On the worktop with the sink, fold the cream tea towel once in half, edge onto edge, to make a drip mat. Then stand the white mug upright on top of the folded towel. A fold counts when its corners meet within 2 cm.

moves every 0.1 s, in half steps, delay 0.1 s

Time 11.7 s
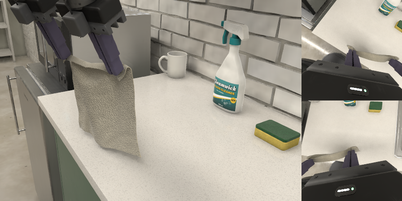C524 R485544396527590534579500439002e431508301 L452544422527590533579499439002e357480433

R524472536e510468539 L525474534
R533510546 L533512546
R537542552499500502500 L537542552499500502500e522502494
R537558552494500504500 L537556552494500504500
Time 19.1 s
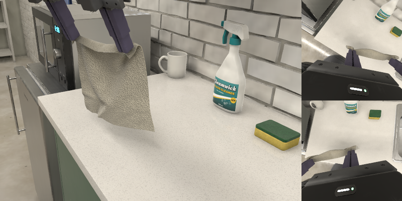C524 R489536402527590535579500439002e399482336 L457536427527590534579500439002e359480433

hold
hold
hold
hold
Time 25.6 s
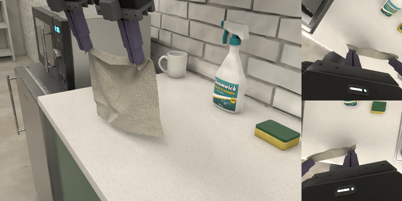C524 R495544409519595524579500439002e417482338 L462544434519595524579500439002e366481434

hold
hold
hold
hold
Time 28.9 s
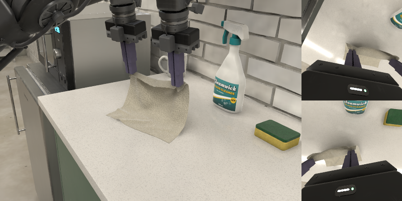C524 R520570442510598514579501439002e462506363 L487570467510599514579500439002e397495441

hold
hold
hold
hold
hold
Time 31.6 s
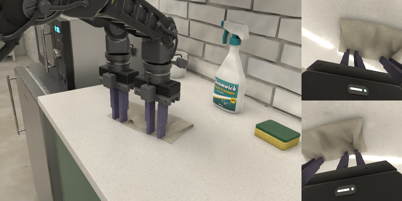C524 R506600428500600500578500437025e460504362 L480600449500600500577500437025e402499439

hold
L496502500
R508504492 L489502506
R514504486 L481502514
R518502484 L477502519
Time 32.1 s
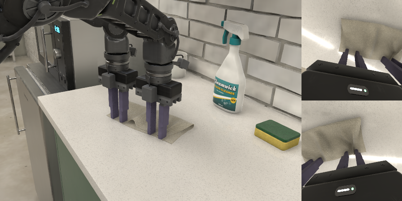C524 R507600427500600500578500437025e460504362 L479600449500600500577500437025e402499440

R519502480 L475502518
R516502483 L479502515
R512496488 L486498512
R509476495 L494476508499500502497
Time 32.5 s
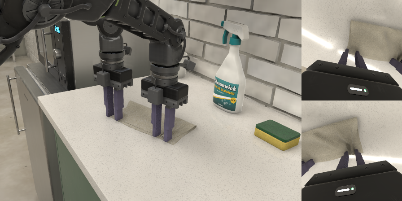C524 R510600424499600500578500437025e461505361 L475600452500600500577500437025e399496441

R508452501 L501452509500500500490
R504442510 L504442510
R505446513 L506448511
R505468509 L502468510499500502505
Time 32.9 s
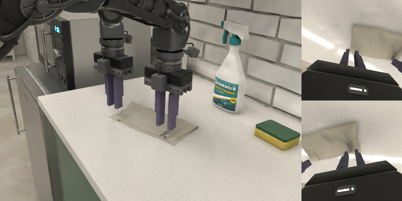C524 R512591425500600500578500437025e460503361 L476591454500600500577500437016e397494443

L498490504
hold
hold
hold
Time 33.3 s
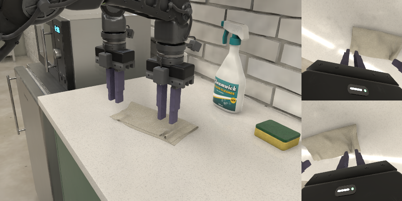C524 R513588426500600500578500437025e460503362 L476588455499600499577500437022e397494443

hold
hold
R510512487 L508514486501500498500
R522530472 L518530473501498498500
R529542467 L521540465
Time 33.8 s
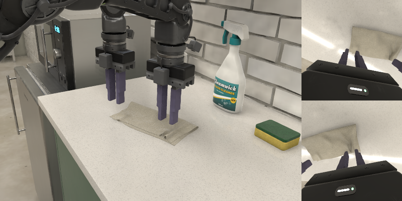C524 R514589425500600500578500437025e460504362 L477590454500600500577500437025e397495442

R528544468501502498500 L519544469
R517538481 L510538480501500498500
R502530494 L500528494
R496516500 L491514505
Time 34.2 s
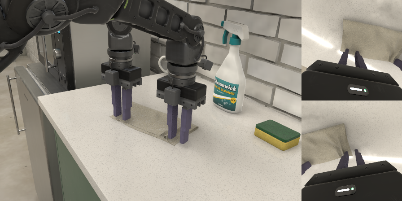C524 R520599418500600500577500437025e463507360 L481599448500600500578500437025e403499439

L488504514
R498504499500500500500 L483502519
R498502499 L483500519
R497490501 L489488515
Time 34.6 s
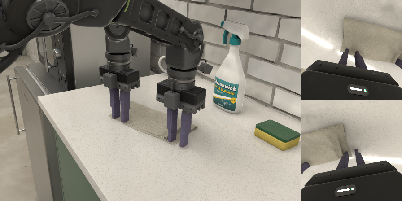C524 R520600418500600500577500437025e463507360 L479600450501600500578500437025e401498441

R497472503 L496474509
R495456513 L503458508e495496496
R493450521 L504450510
R495456522 L506458511
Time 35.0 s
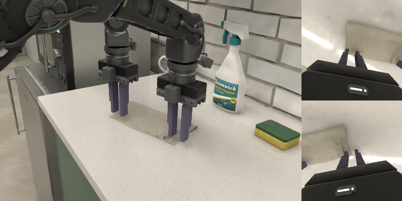C524 R520595420500600500577500437025e462506360 L479595452501600500578500437025e400497441

R497468518 L504470510
R498482510 L501484507
hold
R496498500
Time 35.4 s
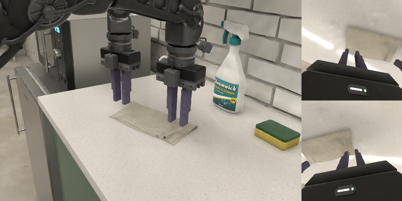C524 R519588423500600500577500437025e461505363 L481588454501600500578500437025e400497441

hold
R498498499 L498498504501500498540
R500496496 L506496526505504493540
R502492490500502500500 L515492552511508485540
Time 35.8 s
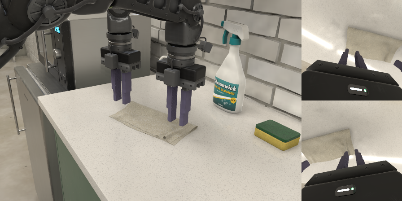C524 R519588423500600500577500437025e461505363 L481588455502600501578499437025e399497441

R504486486501504498500 L522488576516510478540
R502484484501504498500 L528484594519514475540
R502484484500506500500 L528484598520516474540
R503486482500506500500 L530486599520514472540
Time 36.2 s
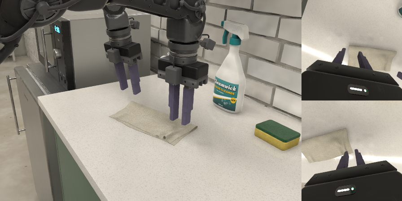C524 R520586420501600500576500435025e460504361 L487586473518598512571496430052e396494445

R503484482501504498500 L530484599520514472540
R505484483503504499500 L529482597520514472540
R505486483502506501500 L531482597520514472536
R505486483500506500500 L531482597520514472500
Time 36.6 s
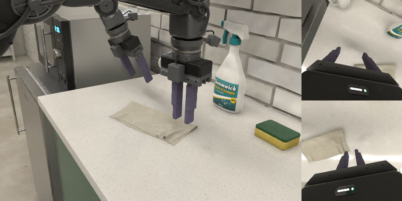C524 R522583416501600502573500432025e459503358 L494583495540589523561493421088e392493451

R505484483501504498500e501500487 L531482597520514472500
R503484482501504498500 L529482597520514472500
R503484482500504500500 L529480597520516472500
R504484484500504500500 L530480595520516472500
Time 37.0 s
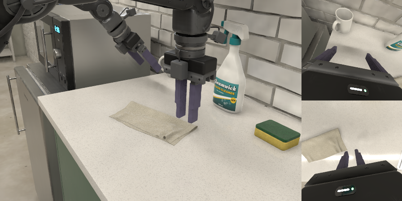C524 R523580412502600502570500429025e458502356 L501579516559575530551495414110e391494461

R505486483501506498500 L530480595520514472500
R503486482501506498500 L528480590519514471500
R502488486500504500500 L521482574516512476500
R500490489 L513484557512508481500
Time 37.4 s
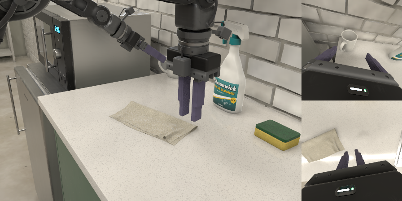C524 R525577408503600502567500426025e457501354 L508576537576557533540499409110e387501478

R501494492 L507490529
L501496509502502494500
hold
L498498499
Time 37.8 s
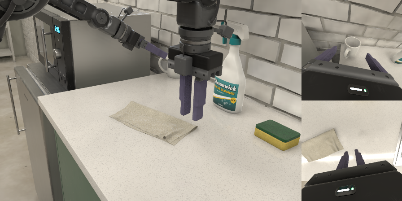C524 R525576407503600502567500426025e457501353 L509574542580550533537500407110e384506487

hold
hold
L517510505
L540524514
L554532520
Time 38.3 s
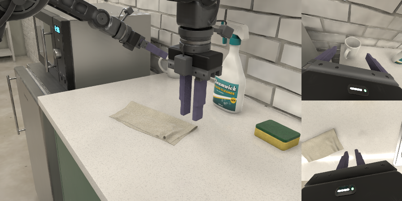C524 R525576407503600502567500426025e457501353 L511575543580550532537500407110e386508488

L558536522
L558536522500498500500
L554532522
L541524515
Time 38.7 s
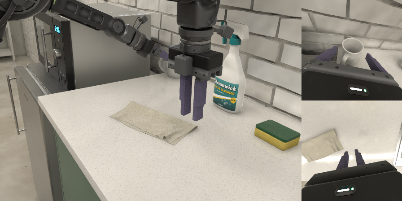C524 R525576407503600502567500426025e457501353 L524583548580550532538500407110e398522490

L528516512
L513506505
hold
L498498499
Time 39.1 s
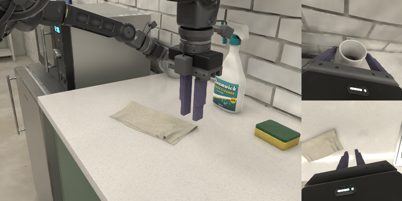C524 R525576407503600502567500426025e457500353 L531588551580550533538500407110e404532490

L498498499500500500460
L498500499498500499460
L498498499500500500460
hold
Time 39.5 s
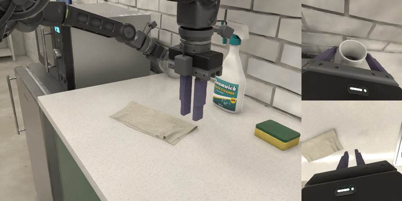C524 R525576407503600502567500426025e457501353 L532588551580550533538500407105e404533490

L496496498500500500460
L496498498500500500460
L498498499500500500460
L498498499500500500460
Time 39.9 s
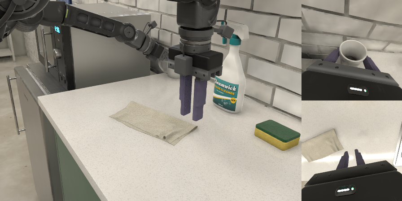C524 R525576407503600502567500426025e457501353 L531588551580550533538500407078e404532490

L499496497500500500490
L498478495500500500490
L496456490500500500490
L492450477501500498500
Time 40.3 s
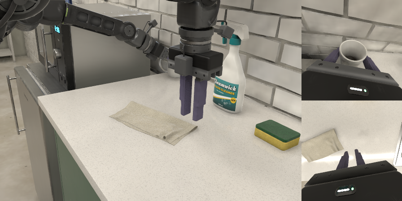C524 R525576408502600502567500426025e457501353 L531583550580551533538500407079e404530489

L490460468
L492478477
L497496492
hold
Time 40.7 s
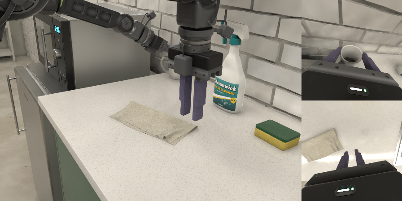C524 R525576407503600502567500426025e457501353 L530578546580550533538500407081e402523486

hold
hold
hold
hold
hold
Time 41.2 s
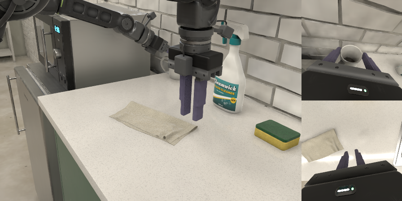C524 R525576407503600502567500426025e457501353 L530579546580550533538500407080e402523486

L496498498500500500490
L496498498500500500521
hold
hold
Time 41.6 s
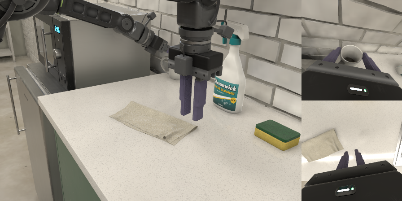C524 R525576407503600502567500426025e457501353 L530579545580550533538500407086e402523486

hold
L498498499
hold
L503510497500508500500
L510526498500518500500
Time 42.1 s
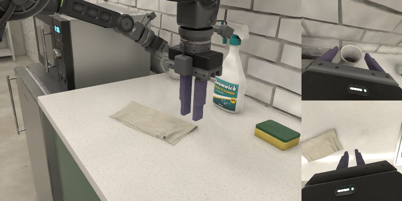C524 R525576407503600502567500426025e457501353 L530579545580550533538500407100e402523486

R497498501 L511536500498524499500
L511536500499528497500
L506526502501522498500
L499512502
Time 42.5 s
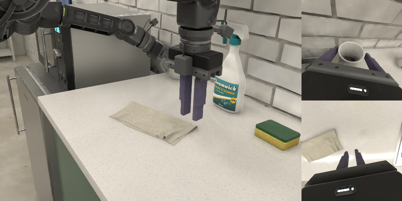C524 R525576408503600502567500426025e457501353 L534586545584550518521500402100e401537495

hold
hold
L496498498500500500460
L496498498500500500460
L498498499500500500460
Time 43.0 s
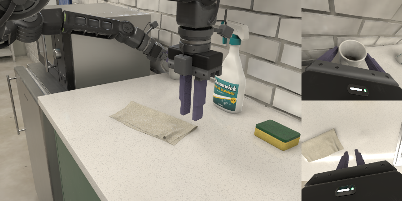C524 R525576408503600502567500426025e457500353 L534588545585550515517500402100e401541496

L498498499
L497498497500500500460
L496498498500500500460
L498498499500500500460
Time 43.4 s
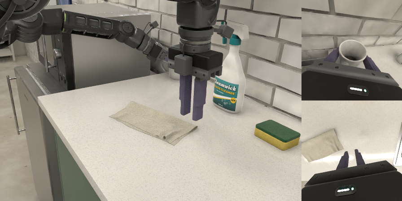C524 R525576408503600502567500426025e457501353 L534588545585550515517500402078e401541496

L498498499500500500490
L496486498500500500490
L495468496501500498490
L496454488
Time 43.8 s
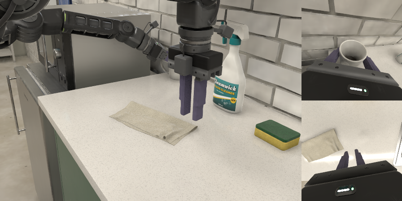C524 R525576408503600502567500426025e457501353 L534586545585551515517500401077e401539496

L492454477500500500500
L491466479
L496482490
hold
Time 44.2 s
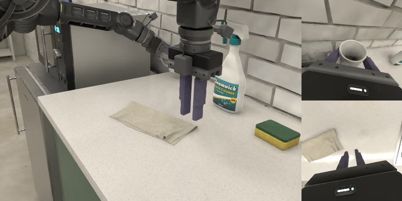C524 R525576407503600502567500426025e457500353 L533579542585550515517500402077e399533495

hold
L496496498
hold
hold
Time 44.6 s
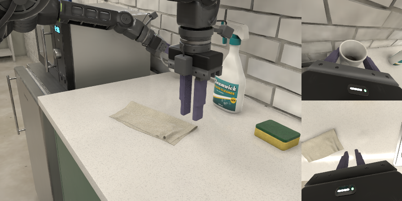C524 R525576408503600502567500426025e457501353 L533579542585550515517500401077e399533495

hold
L492496473
L484496446500502500500
L476494423500504500500
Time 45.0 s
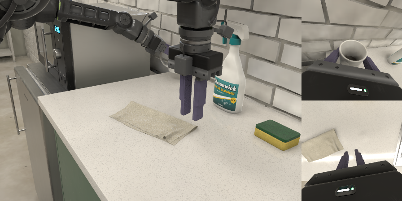C524 R525576408502600502567500426025e457500353 L532579538585550515517500401077e397531495

L473496409500504500500
L473498402500504500500
L472498402500506500500
L472498402
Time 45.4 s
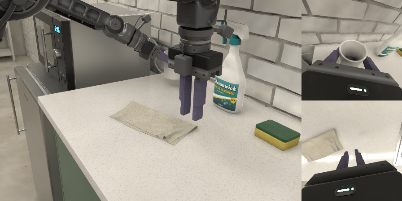C524 R525576407502600502567500426025e457501353 L526579518586550512514500401077e391516491

L473498402499504502500
L473496402499504502500
L473496402500504500500
L473496402500506500500
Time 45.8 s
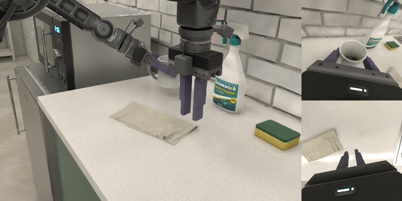C524 R525576407502600502567500426025e457501354 L520578493586550509511500401077e388501478

L473498404
L473498404500504500500
L473496402500504500500
L473496402500504500500
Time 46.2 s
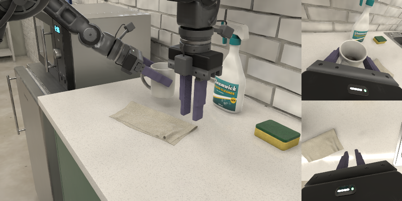C524 R525576407502600502567500426025e457501354 L515578475587550507508499400077e387496469

L473496404502504501500
L473500404502504501500
L475504409500504500500
L482518434
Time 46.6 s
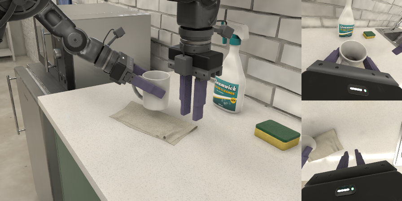C524 R525576407502600502567500426025e457501354 L510579453587550504505500400077e386490457

L487532462500502500500
L492534482
L495526496500502500500
L496514500
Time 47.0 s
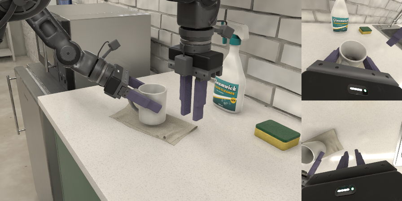C524 R525576407502600502567500426025e457501354 L508586445587550503504500400077e389491452

hold
hold
hold
L498498499500500500527
hold
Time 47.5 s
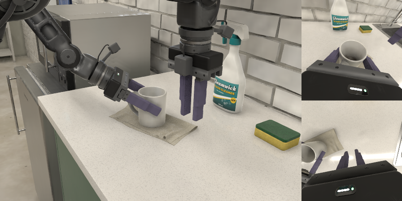C524 R525576407503600502567500426025e457501354 L508587445587550503504500400077e390492453

hold
hold
hold
hold
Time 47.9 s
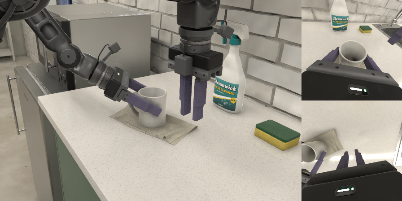C524 R525576407503600502567500426025e457501354 L508587445587550503504500400090e390492453

hold
hold
L493496501
L474482500
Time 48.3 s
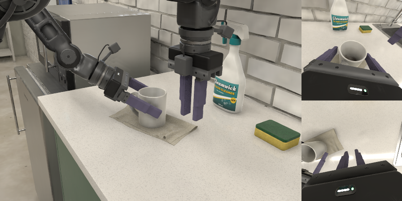C524 R525576407503600502567500426025e457501354 L508587445587550503504500400104e390492453

L454466501
L439448501
L433436500
L434424498
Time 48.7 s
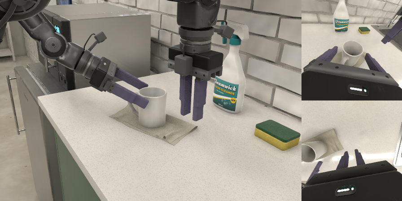C524 R525576407502600502567500426025e457501354 L497578445587550503503500400104e380487453

L438418498
L449430498
L461450499
L479472498
